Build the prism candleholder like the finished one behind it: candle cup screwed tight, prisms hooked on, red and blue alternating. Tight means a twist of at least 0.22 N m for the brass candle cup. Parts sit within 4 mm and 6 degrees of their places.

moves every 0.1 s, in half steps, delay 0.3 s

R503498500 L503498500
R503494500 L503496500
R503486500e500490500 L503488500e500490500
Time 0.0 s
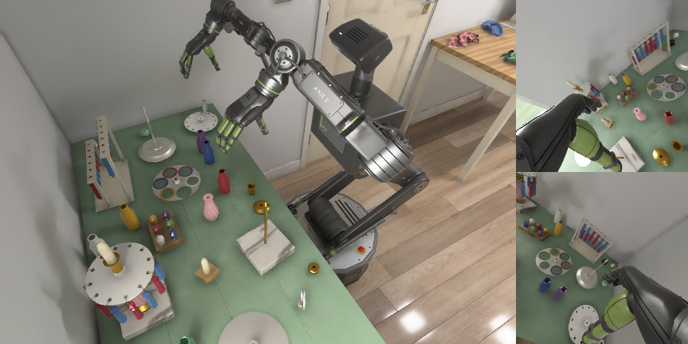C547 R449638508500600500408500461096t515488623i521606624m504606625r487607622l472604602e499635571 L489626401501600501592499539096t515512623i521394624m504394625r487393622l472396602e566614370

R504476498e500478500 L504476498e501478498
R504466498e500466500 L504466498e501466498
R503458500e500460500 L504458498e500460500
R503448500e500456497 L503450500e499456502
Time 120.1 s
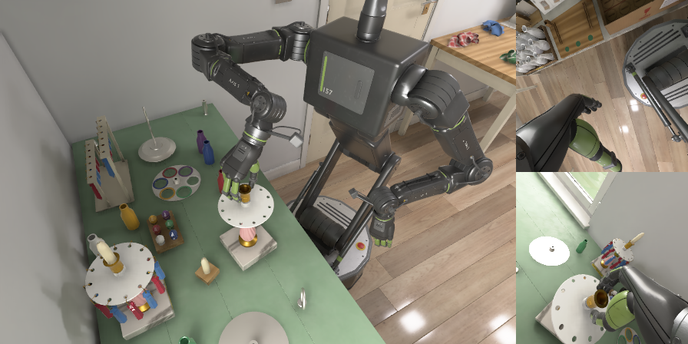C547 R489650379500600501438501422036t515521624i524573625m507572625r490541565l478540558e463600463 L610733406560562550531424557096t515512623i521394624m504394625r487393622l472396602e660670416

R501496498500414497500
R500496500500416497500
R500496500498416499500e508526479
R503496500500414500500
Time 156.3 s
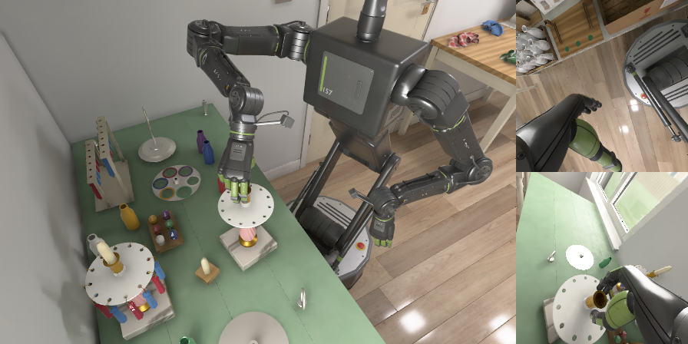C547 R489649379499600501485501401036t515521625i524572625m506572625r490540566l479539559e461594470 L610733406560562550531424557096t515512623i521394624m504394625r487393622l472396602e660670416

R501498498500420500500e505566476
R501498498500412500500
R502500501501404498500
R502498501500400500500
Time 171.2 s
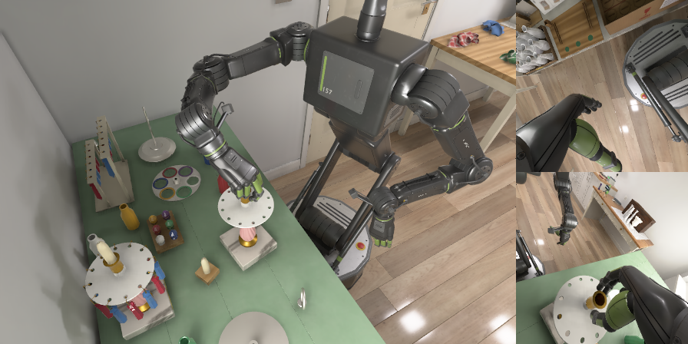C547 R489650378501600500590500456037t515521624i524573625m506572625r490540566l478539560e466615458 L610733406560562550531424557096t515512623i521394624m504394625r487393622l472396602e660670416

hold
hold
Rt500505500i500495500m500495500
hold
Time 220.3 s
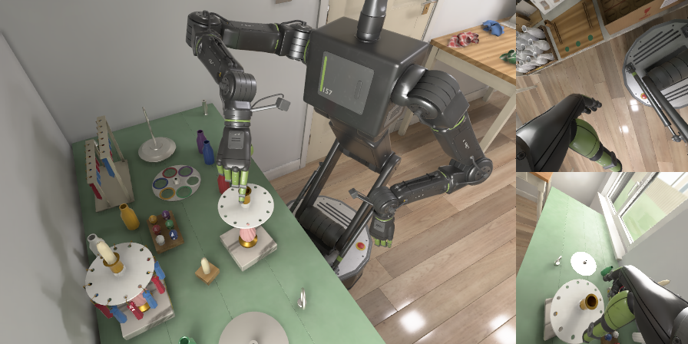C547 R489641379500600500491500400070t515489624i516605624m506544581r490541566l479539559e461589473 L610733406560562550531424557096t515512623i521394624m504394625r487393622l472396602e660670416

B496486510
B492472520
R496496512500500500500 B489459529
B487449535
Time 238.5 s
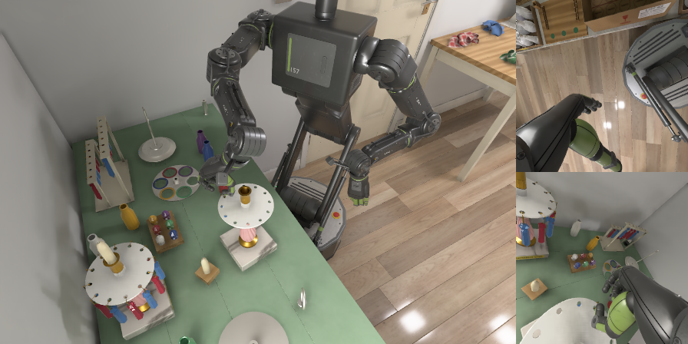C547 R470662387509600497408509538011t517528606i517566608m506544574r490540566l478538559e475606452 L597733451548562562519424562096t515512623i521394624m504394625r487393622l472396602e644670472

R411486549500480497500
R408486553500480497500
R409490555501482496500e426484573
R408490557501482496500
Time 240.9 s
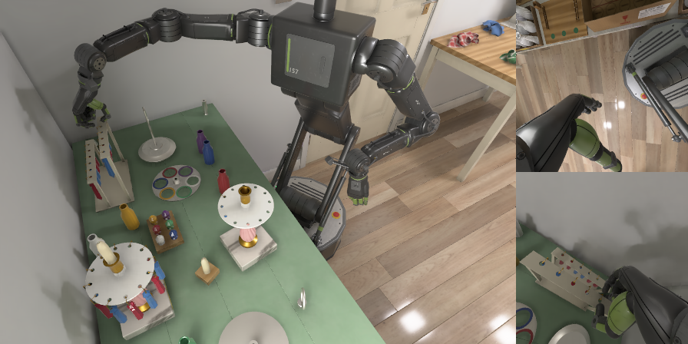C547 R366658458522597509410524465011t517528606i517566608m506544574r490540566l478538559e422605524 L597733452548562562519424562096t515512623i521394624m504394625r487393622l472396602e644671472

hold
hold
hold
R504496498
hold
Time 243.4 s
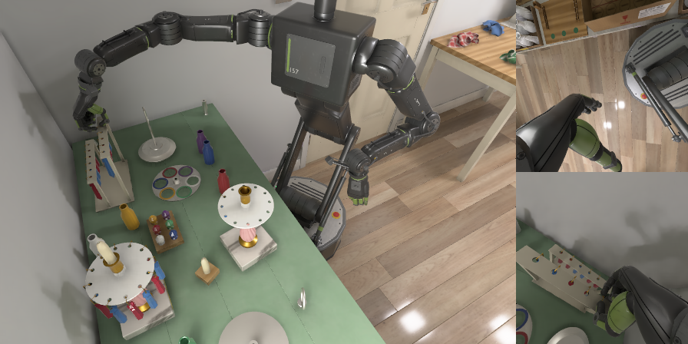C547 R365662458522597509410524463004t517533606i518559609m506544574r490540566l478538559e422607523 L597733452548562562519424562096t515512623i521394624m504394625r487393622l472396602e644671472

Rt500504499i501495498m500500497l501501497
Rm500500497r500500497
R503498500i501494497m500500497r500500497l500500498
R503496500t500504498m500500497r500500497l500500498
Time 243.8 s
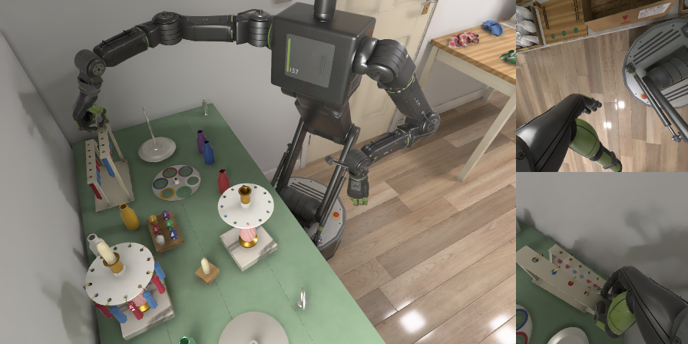C547 R365662458522597509410524463003t518533606i518559608m506544572r490540564l479539558e422607523 L597733452548562562519424562096t515512623i521394624m504394625r487393622l472396602e644671472

R503494500
R503490500m500500497r500501497l501501498
hold
Rm500500497r500501497l500501498
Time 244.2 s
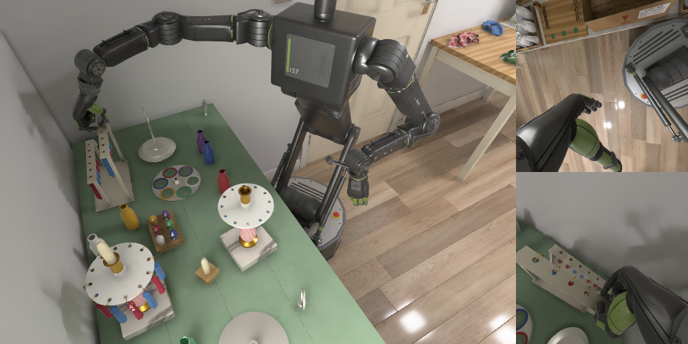C547 R365662458522597509410524463003t518533606i518559608m506544568r490540561l479540555e422607523 L597733452548562562519424562096t515512623i521394624m504394625r487393622l472396602e644671472

hold
Rm500501498r500501498l500501498
R503496502
R503490502
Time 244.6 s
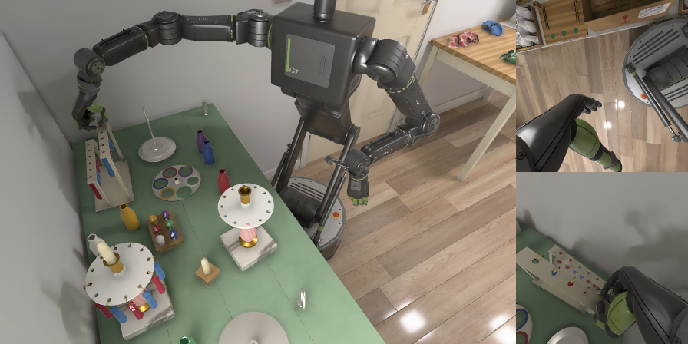C547 R365661458523597509410524463003t518533606i518559608m507544565r490541558l479541553e422606523 L597733452548562562519424562096t515512623i521394624m504394625r487393622l472396602e644671472

R503484500m500500499r499501499
R500482497
R493486495
R485492494
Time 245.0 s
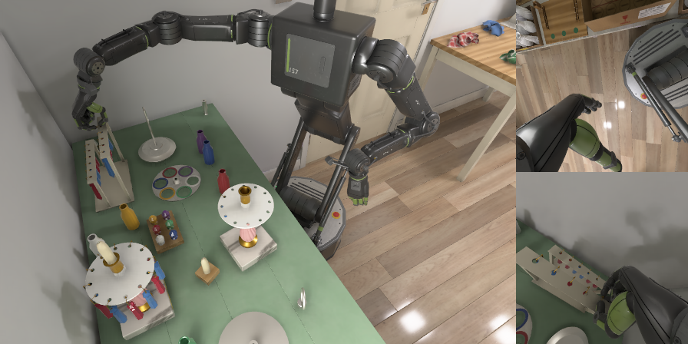C547 R364661458523597509410524463003t518533606i518559608m507545563r490542557l479542551e422606523 L596733451548562562518424562096t515512623i521394624m504394625r487393622l472396602e644671472

R481494492
R484484491
R487470493
R495456497
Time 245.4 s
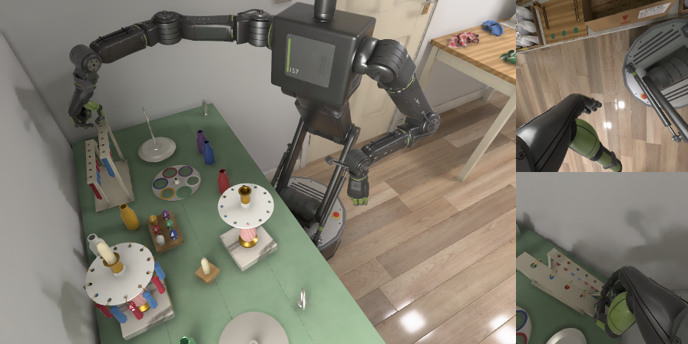C547 R362658458523597509410524463003t518533606i518559608m507545563r490542556l479542551e423606520 L597733452548562562519424562096t515512623i521394624m504394625r487393622l472396602e644671472

R501444498
R502432501
R502424501
R503426500e509464484
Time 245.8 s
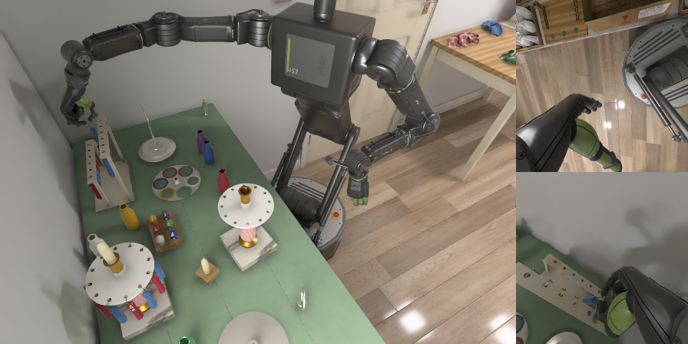C547 R359653456523597509410524463003t518533606i518559608m507545563r490542556l479542551e423604515 L597733451548562562519424562096t515512623i521394624m504394625r487393622l472396602e644671472

R506436499502498501500e509466484
R511452495502488501500e507476490
R518466488500476500500
R525474486500466500500
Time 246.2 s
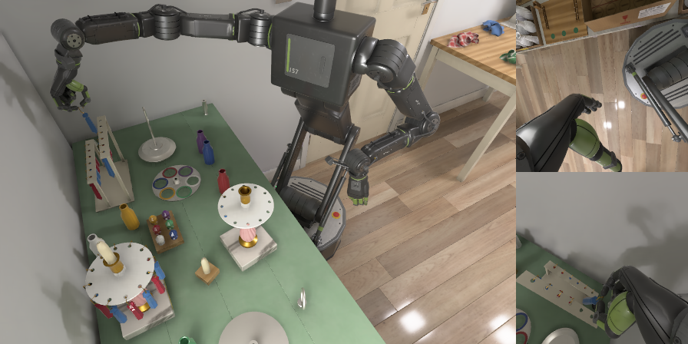C547 R359638456523597509410524463003t518533606i518559608m507545563r490542556l479542551e425597513 L597733452548562562519424562096t515512623i521394624m504394625r487393622l472396602e644670472

R531478480500460500500
R536480477498452499500
R543482474500446497500
R547484475501442498500
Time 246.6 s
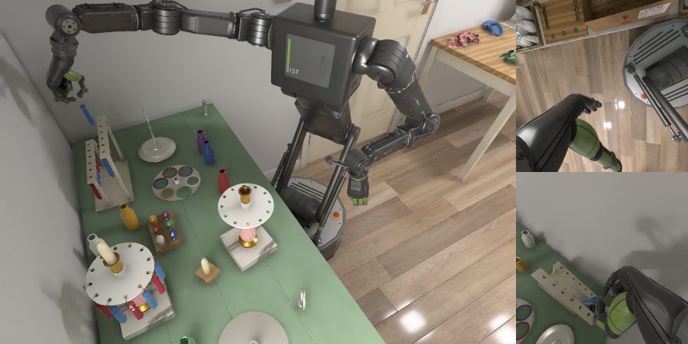C547 R362630454520597513417524449003t518533606i518559608m507545563r490542556l479542551e425594512 L597733451548562562519424562096t515512623i521394624m504394625r487393622l472396602e644671472

R549486473500442500500
R551488473498442499500
R550490474500442497500
R553490474501440498500
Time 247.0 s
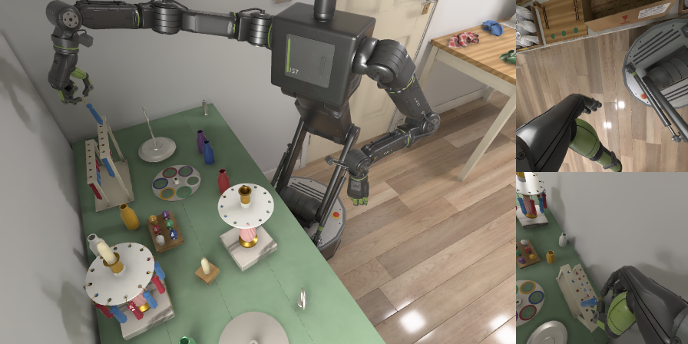C547 R370627449514597520443525421003t518533606i518558608m507545563r490542556l479542551e426594511 L597733451548562562519424562096t515512623i521394624m504394625r487393622l472396602e644671472

R553492474500440500500e506494485
R555492475500442500500
R556492476500442500500
R556496476500442497500
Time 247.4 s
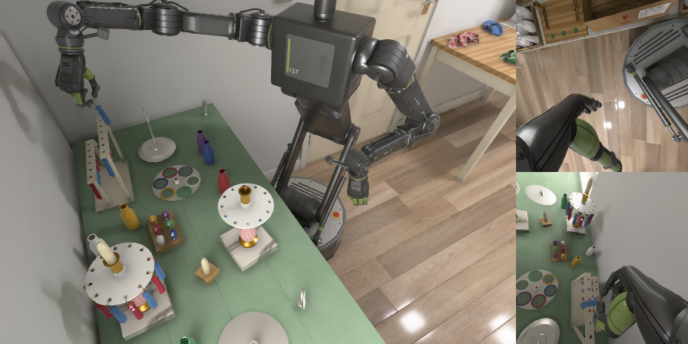C547 R381625443504597524483525405003t518533606i518558608m507545563r490542556l479542551e426594508 L597733451548562562519424562096t515512623i521394624m504394625r487393622l472396602e644671472

R556498476500442497500
R556498476500442500500
R558498477500440500500
R560500479501440498500
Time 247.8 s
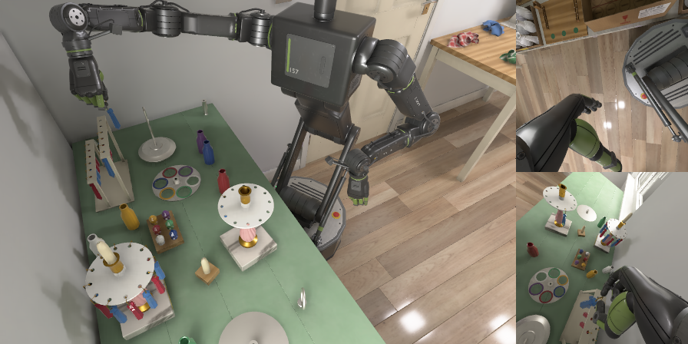C547 R392624437493597523526524407003t518533606i518558608m507545563r490542556l479542551e427594504 L597733451548562562519424562096t515512623i521394624m504394625r487393622l472396602e644671472

R560502479501442498500
R560502479500442500500e514496470
R561502480498442499500
R561504480500442497500
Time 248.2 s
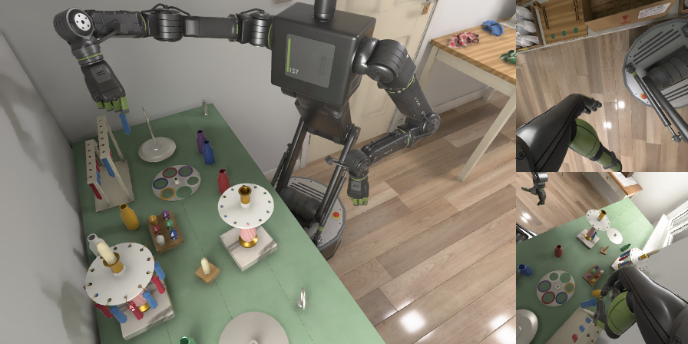C547 R404625432484597518564525428003t518533606i518558608m507545563r490542556l479542551e430595497 L597733451548562562519424562096t515512623i521394624m504394625r487393622l472396602e644671472

R561508480501442498500
R561508480500442500500
R563508481500442500500
R564512482501442498500
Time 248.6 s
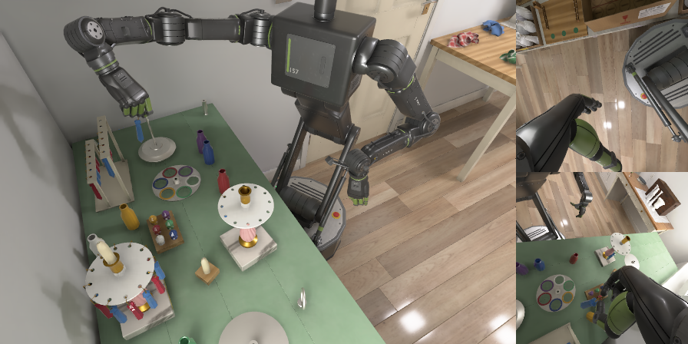C547 R416626426478597509589524462003t518533606i518558608m507545563r490542556l479542551e433595491 L597733451548562562519424562096t515512623i521394624m504394625r487393622l472396602e644671472

R564514482501442498500e522498469
R564514482500442500500e523488472
R563514484500442500500e524486473
R565518485501442498500t499504497i501495498r500501500e527488473
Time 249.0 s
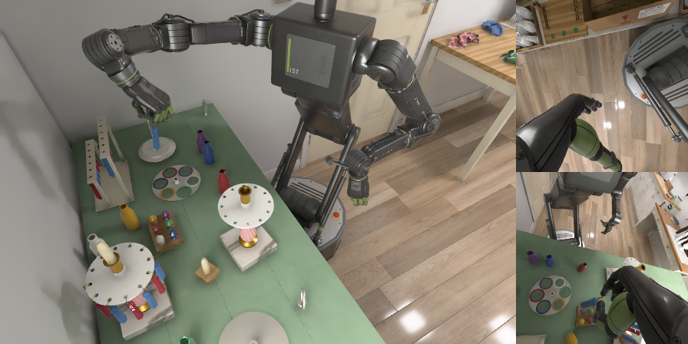C547 R430628421476597499597524505003t518533606i518558608m507545563r490542556l479542551e437596483 L597733451548562562519424562096t515512623i521394624m504394625r487393622l472396602e644671472

R566520483500442497500e528486471
R566524483498442499500e528490471
R566528483500442500500e533488472
R569532486500442500500e532496469
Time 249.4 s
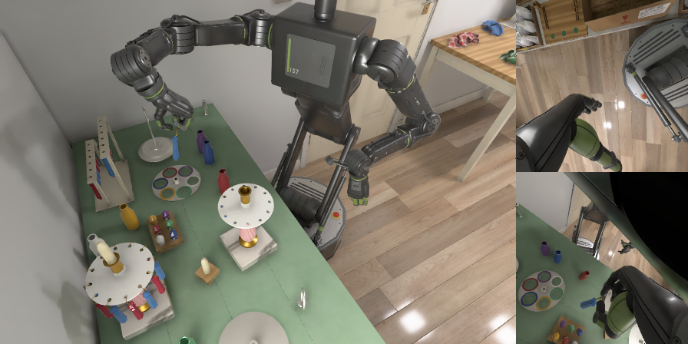C547 R444633416478597489585524546003t518533606i518558608m507545563r490542556l479542551e442594477 L597733451548562562519424562096t515512623i521394624m504394625r487393622l472396602e644671472

R570534484501442498500e534508470
R572542485501442498500
R574544486498442499500
R573550488498444499500
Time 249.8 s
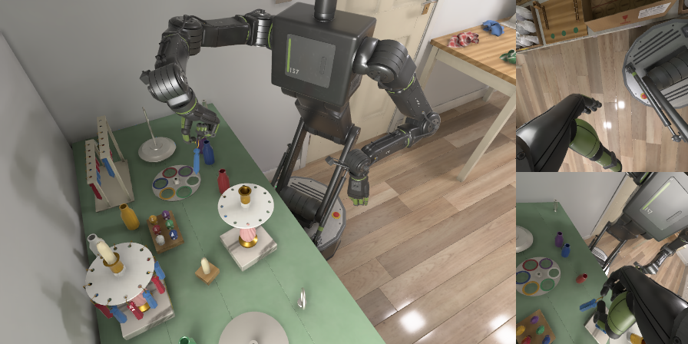C547 R459639411485597481557524578003t517534606i518559609m507545563r490543556l479542551e449592471 L597733451548562562519424562096t515512623i521394624m504394625r487393622l472396602e644670472

R568554487500448500500
R559554490500458500500
R549548490500468500500e532518479
R534538490498478499500
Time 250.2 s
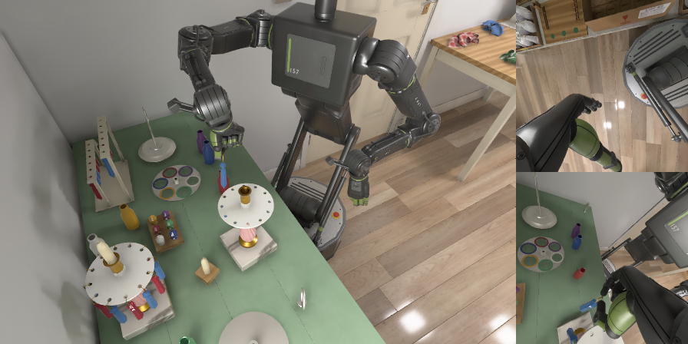C547 R475649407496597476518524595003t517534606i518559609m507545563r490543556l479542551e456596463 L597733451548562562519424562096t515512623i521394624m504394625r487393622l472396602e644671472

R523528489498486499500
R512514494
R503502500
R498498503500500500500
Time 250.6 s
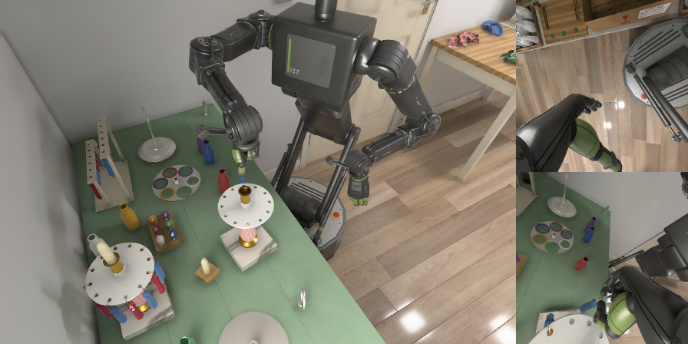C547 R487660404501597476493524597003t517534606i518559609m507545563r490543556l479542551e463601458 L597733451548562562519424562096t515512623i521394624m504394625r487393622l472396602e644671472

hold
R499498502
R500496497506500502500
R500496493512498504500
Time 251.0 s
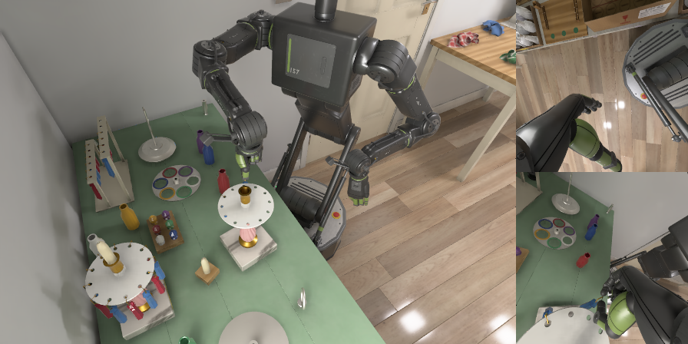C547 R488663403503597476490524597003t517534606i518559609m507545563r490543556l479542551e465603457 L597733451548562562519424562096t515512623i521394624m504394625r487393622l472396602e644671472

R500496490515498506500
R500496490517498504500
R499498494517500504500e562508478
R498496496511500505500e557496482
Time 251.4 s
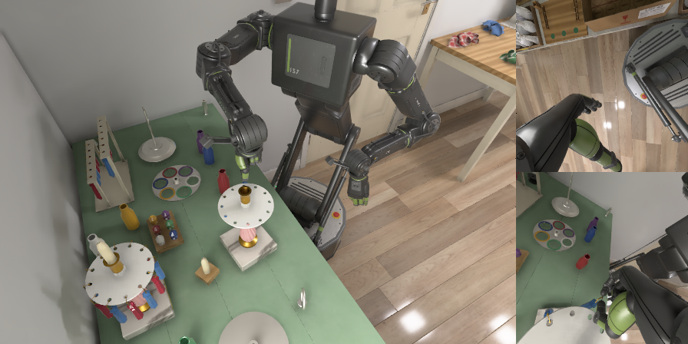C547 R488663402502598481489519597003t517534606i518559609m507545563r490543556l479542551e469603455 L597733451548562562519424562096t515512623i521394624m504394625r487393622l472396602e644671472

R498494496
hold
hold
hold
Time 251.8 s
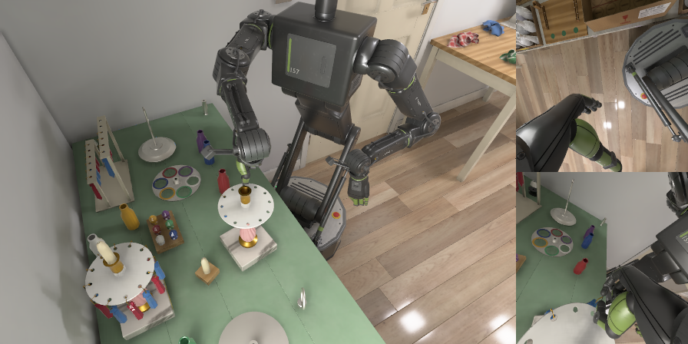C547 R488663400498600492488507599003t517534606i518559609m507545563r490543556l479542551e482605450 L597733451548562562519424562096t515512623i521394624m504394625r487393622l472396602e644670472

hold
hold
hold
hold
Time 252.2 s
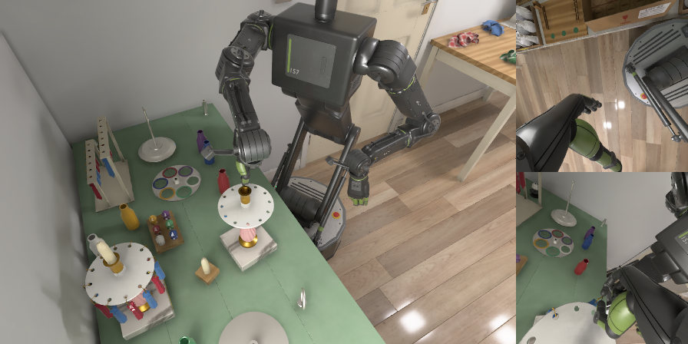C547 R488662400498600492488507599003t517534606i518559609m507545563r490543556l479542551e483604450 L597733451548562562519424562096t515512623i521394624m504394625r487393622l472396602e644671472

R498498506
hold
hold
hold
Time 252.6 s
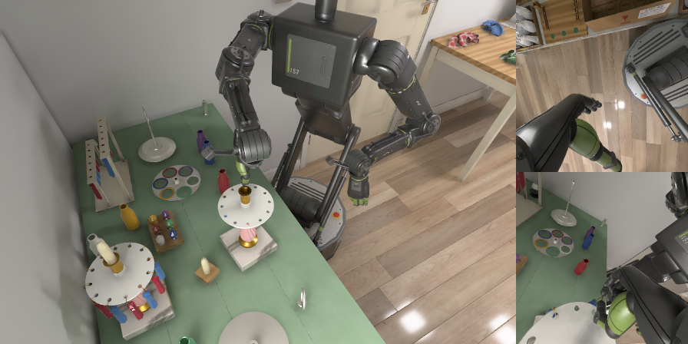C547 R488662400498600492488507599003t517534606i518559609m507545563r490543556l479542551e483604450 L597733451548562562519424562096t515512623i521394624m504394625r487393622l472396602e644671472

R496498512
R496498519500500497500
R495498524498502496500
R497498522498502496500
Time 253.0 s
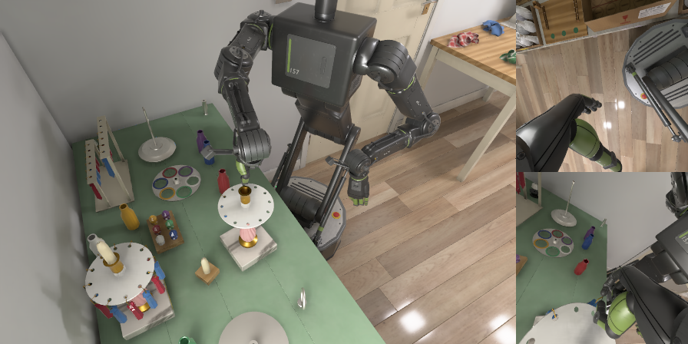C547 R488662400498600492488508599003t517534606i518559609m507545563r490543556l479542551e482604450 L597733451548562562519424562096t515512623i521394624m504394625r487393622l472396602e644671472

R497498522498502496500e464502513
R498498520498502496500t501503499i501494497e465506514
R498498513e481506506
hold
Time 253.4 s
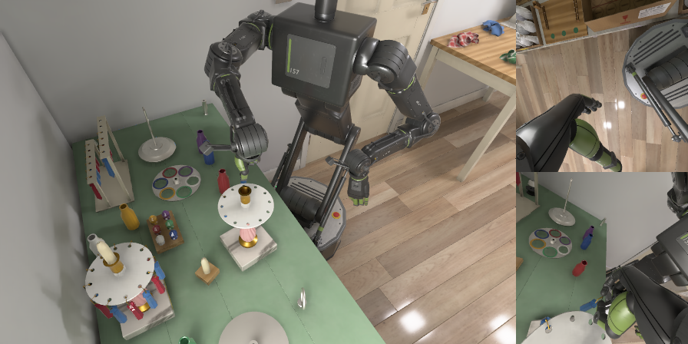C547 R487662404500600491489509599003t517534606i518559609m507545563r490543556l479542551e474602453 L597733451548562562519424562096t515512623i521394624m504394625r487393622l472396602e644671472

hold
hold
hold
R497498505 B500500501
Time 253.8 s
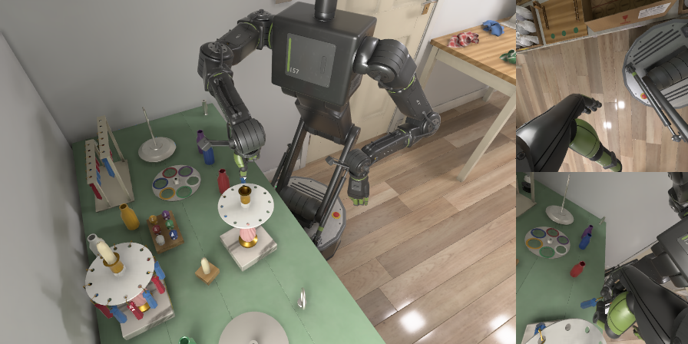C547 R487662406501599490490510599003t518533607i519558608m507545563r490543556l479542551e469603455 L597733451548562562519424562096t515512623i521394624m504394625r487393622l472396602e644670472

R494498505 B500500503
R493498507500502500500 B500500505
R490498510 B500500507
R489498512500504500500t500504497 B500500508
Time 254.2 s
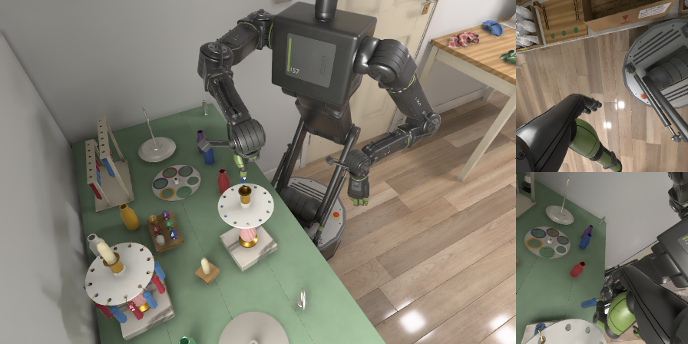C547 R487662406501600490490510599003t518533607i519558608m507545563r490543556l479542551e469603455 L597733451548562562519424562096t515512623i521394624m504394625r487393622l472396602e644670472

R486496512500506500500 B501500510
R482496514500506500500 B501500512
R480498515500504500500 L499498502 B500499514
R477498518500506500500 B500499516
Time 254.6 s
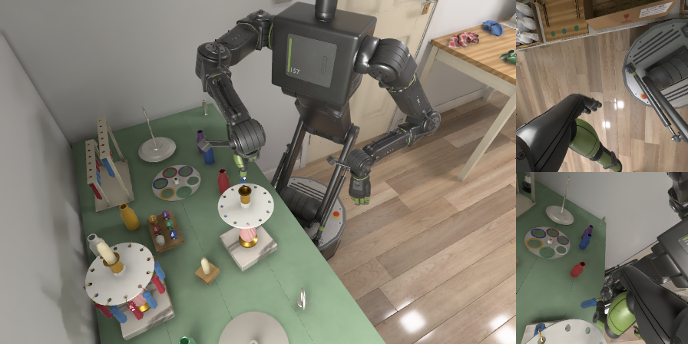C547 R487662406501600490490510599003t518533607i519558608m507545563r490543556l479542551e468603454 L598733452547562563517424562096t515512623i521394624m504394625r487393622l472396602e645670474

R478498521500508500500 B501500517
R477498523500508500500 B501500518
R476500520500508500500e473490517 B501500519
R472498522498508499500e467492518 B501500521
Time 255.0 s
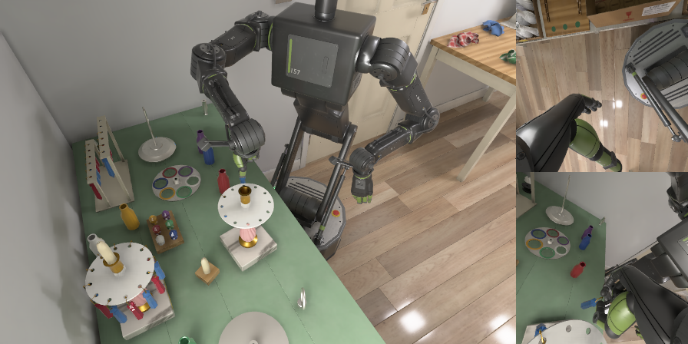C547 R486662407501600490490510599003t518533607i519558608m507545563r490543556l479542551e464603453 L600733454544562565514424563096t515512623i521394624m504394625r487393622l472396602e646670477

R471496523500508500500e467498518 B500500522
R470496525500508500500e467496518 B500499522
R469500527500510500500e466498520 B501499523
R467498526500510500500e465498522 B501500523
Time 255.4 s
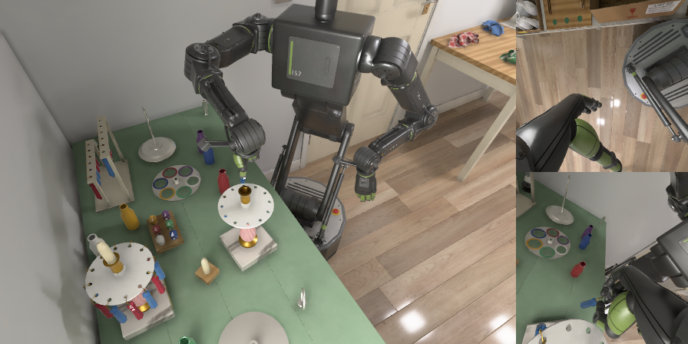C547 R487662406501599490490510599003t518533607i519558608m507545563r490543556l479542551e461602451 L603733457540562568510424564096t515512623i521394624m504394625r487393622l472396602e647671482

R468498524500510500500e468496521 B501500524
R470498525500510500500 B501499524
R469498527500510500500 B501499524
R467496526500508500500 B501500524
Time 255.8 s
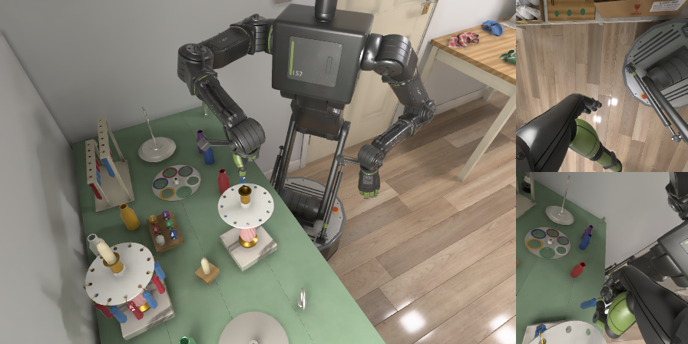C547 R486662406501599490490510599003t518533607i519558608m507545563r490543556l479542551e457601449 L606733461535562570506424565096t515512623i521394624m504394625r487393622l472396602e648670489

R468498524500508500500 B501500523
R471498523500510500500 B500500523
R471498523500510500500 B500500522
R471498523500508500500 B501499522
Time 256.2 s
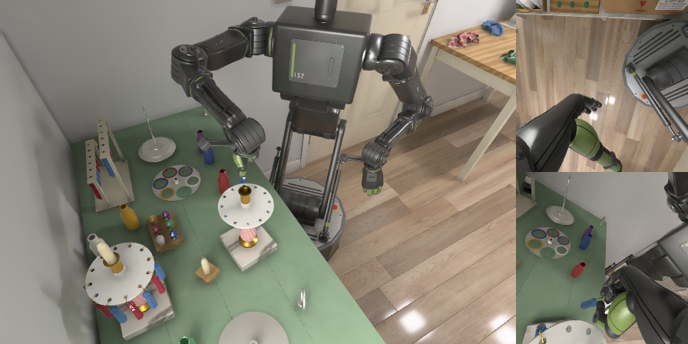C547 R486662406501599490489510599003t518533607i519558608m507545563r490543556l479542551e453601446 L608733464530562572501424565096t515512623i521394624m504394625r487393622l472396602e649671496

R472498522500508500500 B501499521
R473498520501508498500e473494520 B501500520
R476498520501508498500e477490518 B500500518
R480498518500506500500e477498518 B500500517
